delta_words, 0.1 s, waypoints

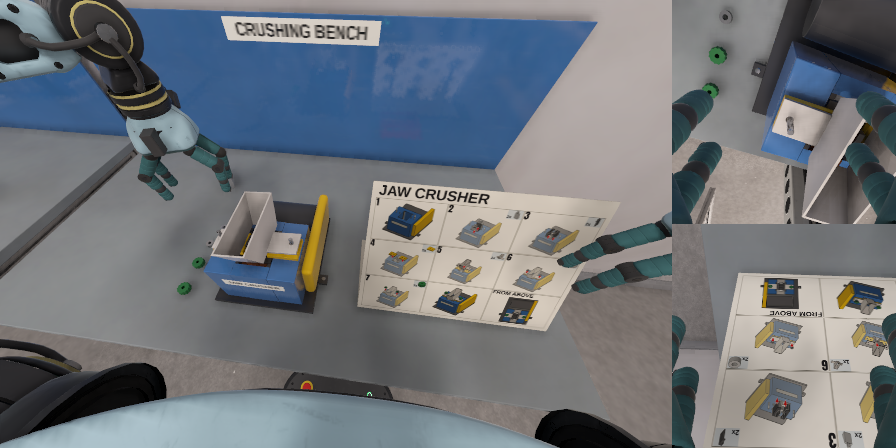R 387 276 124, 0 100 0, -100 0 9, 112, tips 19 -66 131, 19 66 131, -19 66 131, -19 -66 131. L -254 281 310, 0 100 0, 98 0 21, 83, tips 18 50 131, 19 -50 131, -19 -49 131, -19 50 131. Camera 547, 0 80 61, 100 0 0

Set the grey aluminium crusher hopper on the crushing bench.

R right 0 tipaway 0t500500500i500500500m500500500r500500500 L right 52 up 6 near 33 cw 12 tipright 2 close 1t500500501i500500500m500500500r500500500
